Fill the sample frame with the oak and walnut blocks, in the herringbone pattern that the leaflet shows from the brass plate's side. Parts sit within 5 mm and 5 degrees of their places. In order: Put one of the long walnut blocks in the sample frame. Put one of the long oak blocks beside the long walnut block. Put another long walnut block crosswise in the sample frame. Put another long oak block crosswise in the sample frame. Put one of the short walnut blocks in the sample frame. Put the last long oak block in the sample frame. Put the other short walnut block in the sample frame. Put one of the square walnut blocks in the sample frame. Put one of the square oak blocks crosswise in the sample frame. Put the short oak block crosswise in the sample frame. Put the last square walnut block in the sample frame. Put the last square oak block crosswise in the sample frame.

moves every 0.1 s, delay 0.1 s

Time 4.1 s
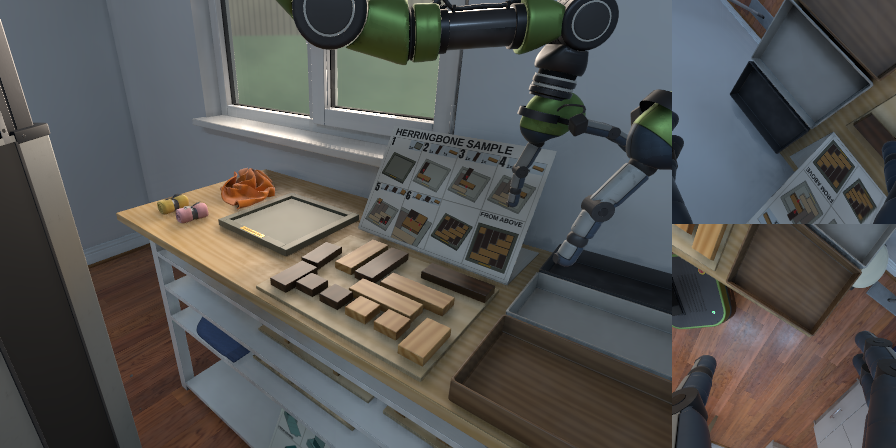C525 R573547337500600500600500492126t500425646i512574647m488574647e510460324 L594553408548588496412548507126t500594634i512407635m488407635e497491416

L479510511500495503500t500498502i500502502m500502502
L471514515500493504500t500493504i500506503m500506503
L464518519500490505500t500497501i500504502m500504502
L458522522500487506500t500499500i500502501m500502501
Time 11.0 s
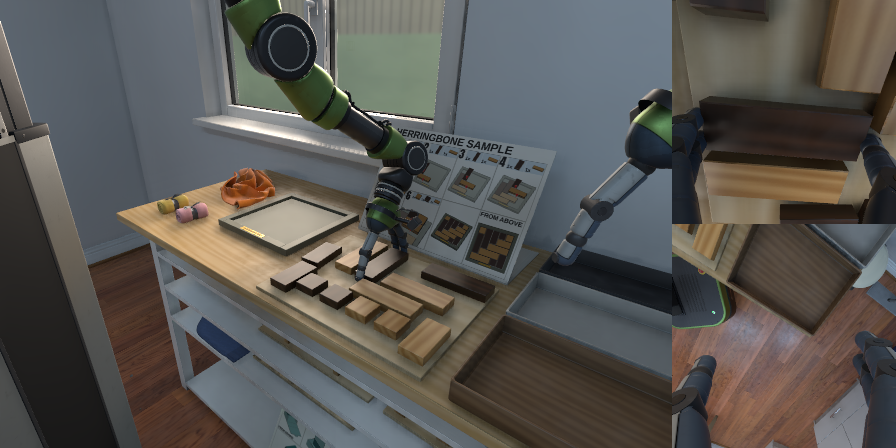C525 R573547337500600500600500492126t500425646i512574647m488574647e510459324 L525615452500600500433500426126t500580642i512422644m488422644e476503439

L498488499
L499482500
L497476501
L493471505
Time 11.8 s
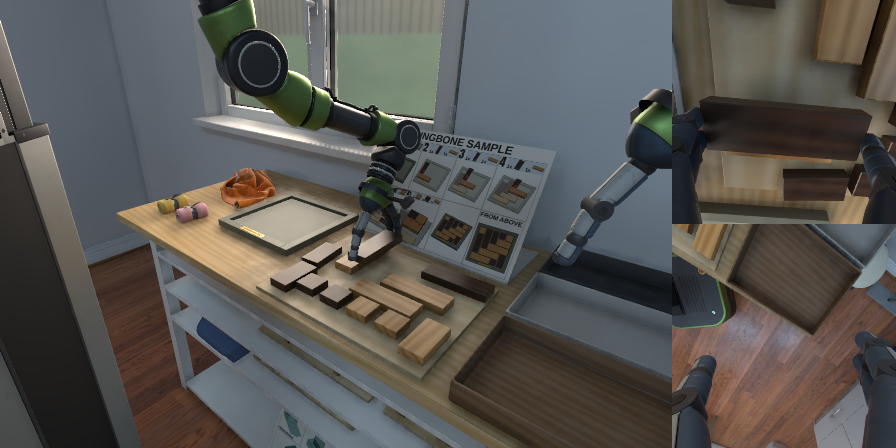C525 R573547337500600500600500492126t500425646i512574647m488574647e510459324 L519604459501600500433500426126t500580642i512422645m488422645e462510436

L459496541
L458497542
L458497542
L459497543
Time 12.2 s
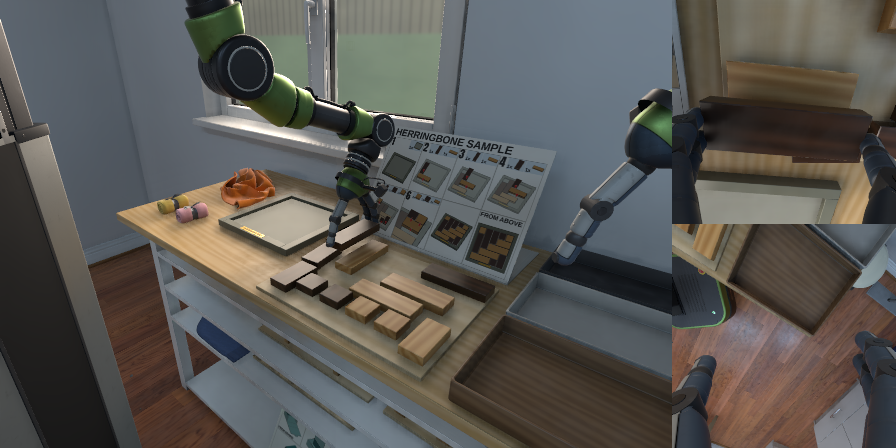C525 R573547337500600500600500492126t500425646i512574647m488574647e510459324 L508603471501600500433500426126t500580642i512422645m488422645e457511437

L458497543
L458497544
L457497545
L457497545
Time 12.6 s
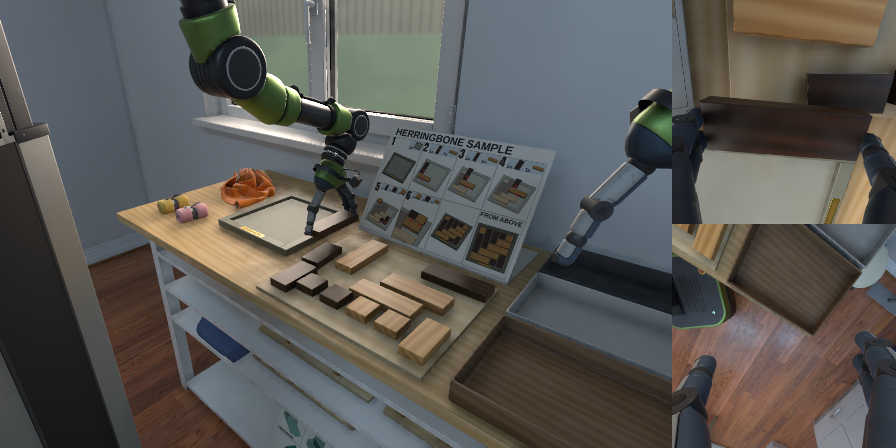C525 R573547337500600500600500492126t500425646i512574647m488574647e510459324 L494602487501600500433500426126t500580642i512422645m488422645e452511442

L457495545
L458494545
L458491544
L458490543
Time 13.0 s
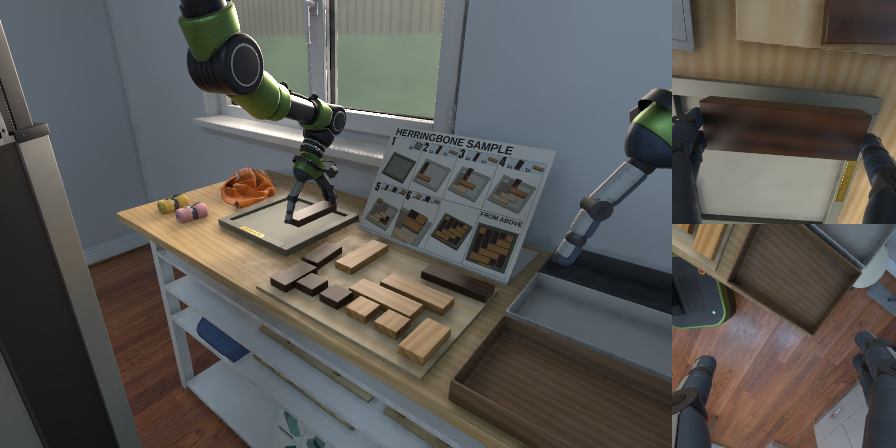C525 R572547337500600500600500492126t500425646i512574647m488574647e510459324 L482601500501600500433500426126t500580642i512422645m488422645e451510446

L459488544
L459488544
L458488544
L458488543
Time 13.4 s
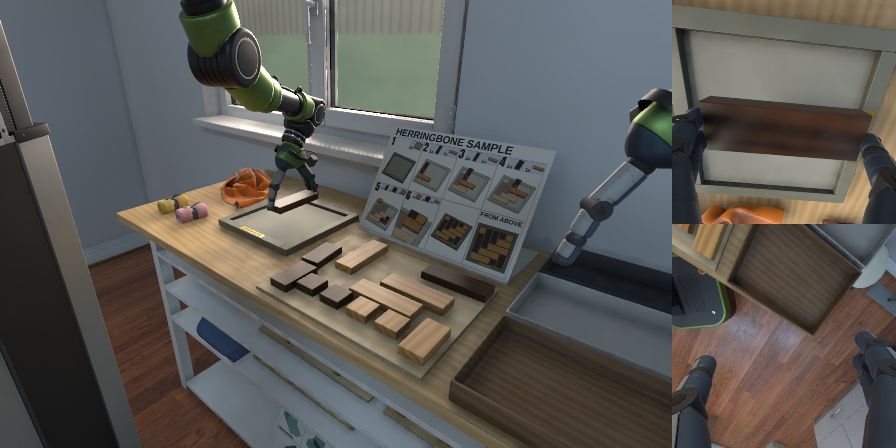C525 R572547337500600500600500492126t500425646i512574647m488574647e510459324 L468598516501600500433500426126t500580642i512422645m488422645e449507456

L460488541
L462489538
L466490534
L471491529
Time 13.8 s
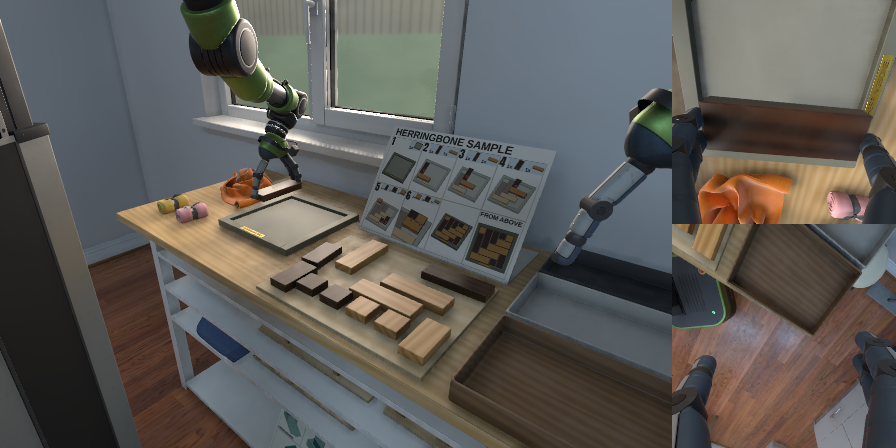C525 R572547337500600500600500492126t500425646i512574647m488574647e510459324 L456595529501600500433500426126t500580642i512422645m488422645e446503466

L476492524
L481493519
L486495514500501500500
L490496509
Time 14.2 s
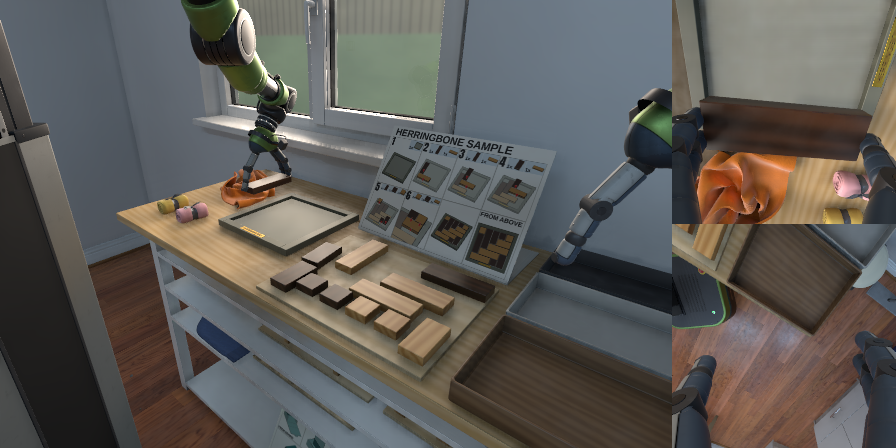C525 R572547337500600500600500492126t500425646i512574647m488574647e510459324 L450593535500600500433500426126t500580642i512422645m488422645e445499472

hold
L497498501501500500500
hold
hold
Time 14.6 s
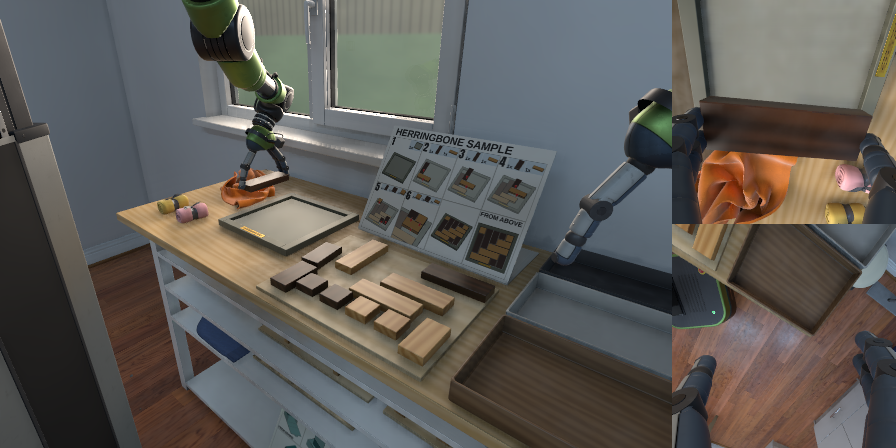C525 R572547337500600500600500492126t500425646i512574647m488574647e510459324 L449593537500600500433500426126t500580642i512422645m488422645e445498475

L499498499
hold
R497499499e498503500 L499499499
R497503499e499508500 L499504499e501503503
R497512499e499515500 L499512499e501510503
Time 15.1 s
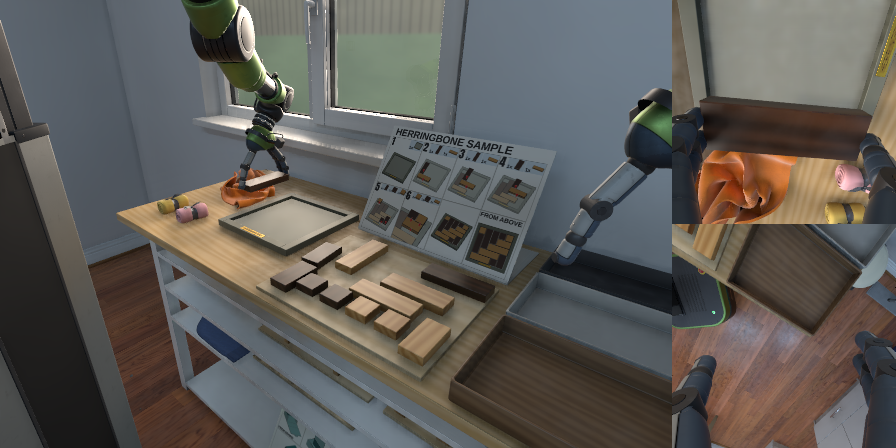C525 R572547337500600500600500492126t500425646i512574647m488574647e510460324 L449593537500600501433501426126t500580642i512422645m488422645e445498474

R497521499e501518500 L499521499e501517505
R497530499e502521501 L499529499e502521507
R498532499e502524501 L499532499e502524507
R498532499e501528500 L499532499e502526505
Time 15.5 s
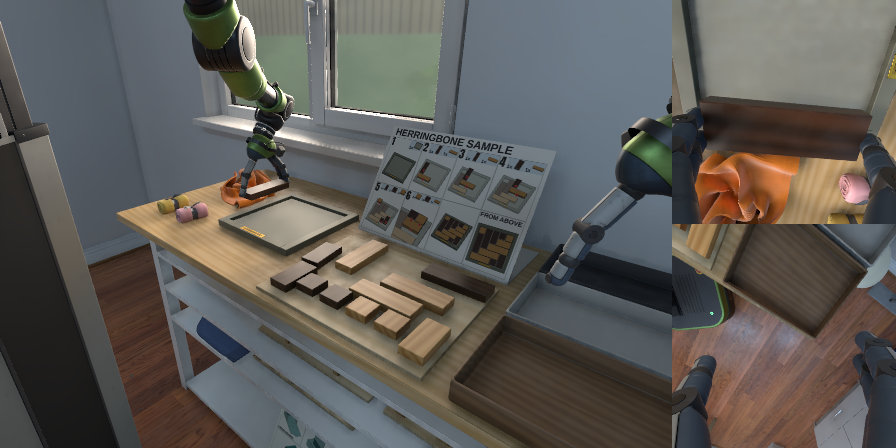C525 R572556337500600500600500492126t500425646i512574647m488574647e510466324 L449601537500600500433500426126t500580642i512422645m488422645e445504476

R498529499e500530500 L499529499e501529501
R498523498e498534500 L499522499e500532496
Re498525500 L499513499e500523497
hold
